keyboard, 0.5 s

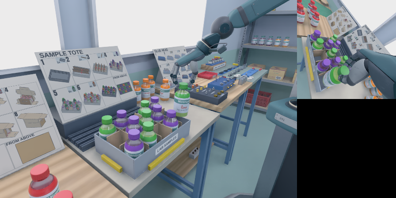R 143 207 683, 0 100 0, -99 0 14, 28, tips 16 25 124, 21 68 125, 4 67 125. Base. Camera 412, 1 37 93, 100 -3 0

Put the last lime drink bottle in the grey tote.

> f4 s1 x14
